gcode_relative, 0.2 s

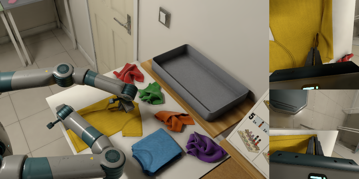R 404 67 24, 0 57 -82, 0 82 57, 5. L 714 -28 24, -1 42 -91, 0 91 42, 4. Base. Camera 310 -815 1115, 37 58 -73, 84 -54 0

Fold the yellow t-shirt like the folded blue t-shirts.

T1 G91 G1 X0.0 Y0.6 Z0.0 A0.0 B0.0 C0.0 S6.1
T2 G91 G1 X-0.3 Y0.3 Z0.0 A0.0 B0.0 C0.0 S6.4
